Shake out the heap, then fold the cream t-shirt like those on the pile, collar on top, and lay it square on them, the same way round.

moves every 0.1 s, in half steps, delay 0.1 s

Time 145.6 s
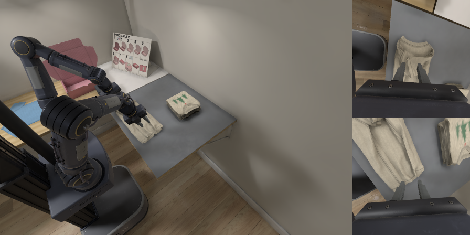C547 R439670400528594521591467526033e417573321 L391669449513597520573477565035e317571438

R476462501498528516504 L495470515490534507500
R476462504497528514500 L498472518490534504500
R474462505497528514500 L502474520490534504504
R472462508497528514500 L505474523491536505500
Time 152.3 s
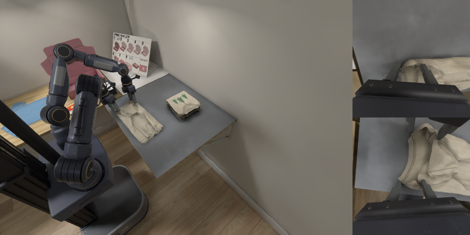C547 R379691452524597494582477448053e394598391 L404690472506598480563481425052e333595469

R500500497501500499505
R499498499501500501514
hold
R500498497500500500500
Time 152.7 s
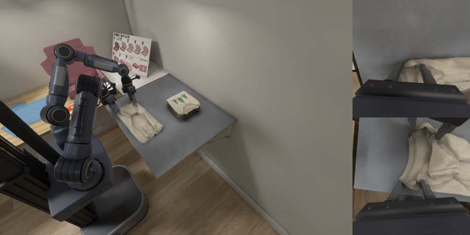C547 R379691452524597495582477448049e394598391 L404691472506598480563481425051e334596469

hold
R500498497500500500486
hold
hold
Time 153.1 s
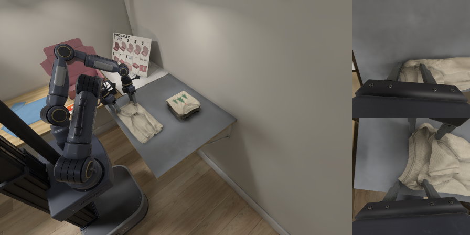C547 R379691452524597495582477448063e394598391 L404691472506598480563481425051e334596469

hold
L499500499
R500502497
L500502497
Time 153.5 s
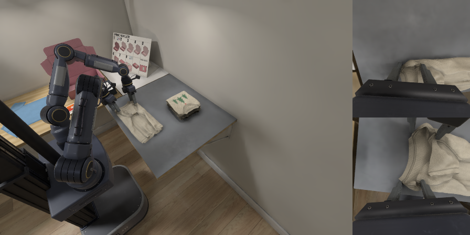C547 R379691452524597495582477448049e394598391 L404691472506598480563481425051e334596469

R500504497 L500502497
R500504497 L500504497
R500504497 L500504497
hold
